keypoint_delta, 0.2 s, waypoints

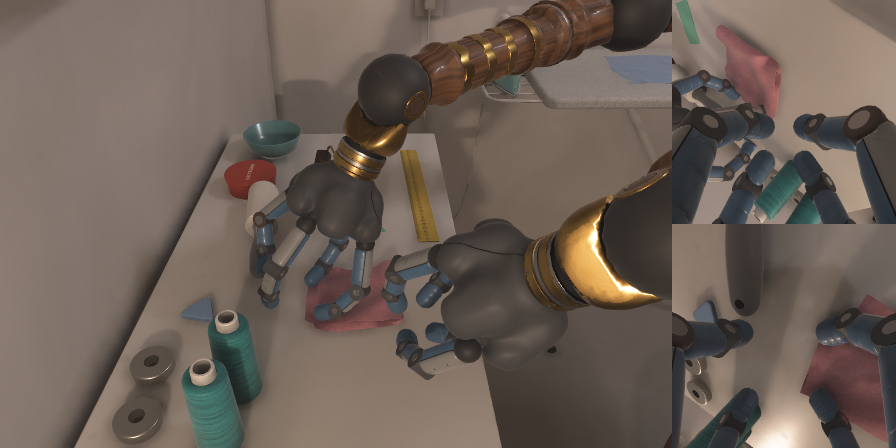R -70 467 523, -46 87 -17, 77 29 -57, 80, tips 0 -50 179, 51 0 178, 0 50 179, -49 0 179. L 77 410 403, -46 74 49, 76 61 -22, 32, tips 0 26 179, 26 0 179, 0 -26 179, -26 0 179. Camera 504, -2 58 82, 100 3 0

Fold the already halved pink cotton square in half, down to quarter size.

R500504500497498503504500497t500498500i513503503m500502500r498500500 L500500500503503499496498501i500500500m500500500r500500500
